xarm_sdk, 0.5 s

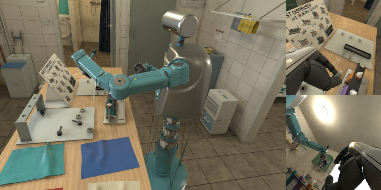R 332 -189 204, 40 84 -37, 16 33 93, 22, tips 17 21 106, 17 72 108, 6 44 74. L 526 109 264, -55 -43 -72, -82 43 37, 1, tips 15 -36 124, 16 -58 124, 7 -45 63. Base. Camera 143 1079 740, 7 -87 -49, -99 -13 8
right.set_servo_cartesian([332.2, -189.4, 203.9, 111.8, -0.1, 154.1])
right.set_gripper_position(196)
right.move_thumb(16.9, 20.9, 106.2)
right.move_index(16.7, 72.5, 108.0)
right.move_middle(6.3, 43.7, 74.1)
left.set_servo_cartesian([526.1, 109.0, 263.9, 152.4, -36.1, -100.2])
left.set_gripper_position(6)
left.move_thumb(15.5, -35.8, 124.1)
left.move_index(16.2, -58.1, 124.5)
left.move_middle(6.9, -44.9, 62.6)
base.move(0.0, 0.0, 0.0)

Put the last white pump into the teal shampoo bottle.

right.set_servo_cartesian([332.1, -189.4, 203.9, 111.8, -0.1, 154.1])
right.set_gripper_position(197)
right.move_thumb(16.8, 20.9, 106.2)
right.move_index(16.7, 72.5, 107.9)
right.move_middle(6.3, 43.7, 74.2)
left.set_servo_cartesian([500.4, 133.2, 290.0, 156.1, -54.3, -111.8])
left.set_gripper_position(0)
left.move_thumb(16.2, -46.9, 120.1)
left.move_index(17.9, -47.2, 120.6)
left.move_middle(6.9, -45.1, 62.7)
base.move(0.1, 0.1, 0.0)
